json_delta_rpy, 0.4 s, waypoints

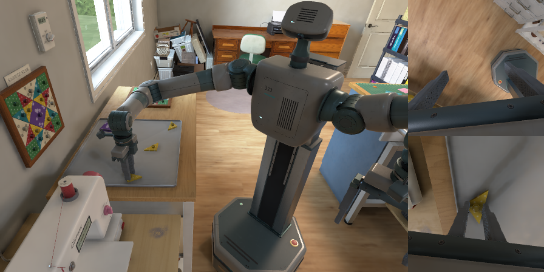R 612 -349 871, -1 0 -100, -83 -56 0, 28. L 440 435 1118, 0 0 -100, 0 -100 0, 128. Base. Camera 954 390 1594, -60 -57 -56, -71 70 5

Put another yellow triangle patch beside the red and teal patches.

{"right": {"position": {"x": -0.3, "y": -0.1, "z": -0.2}, "grip": 0.06}, "left": {"position": {"x": -0.1, "y": 0.0, "z": 0.1}}, "base": {"forward": 0.0, "left": 0.1, "turn_left": 0.0}}
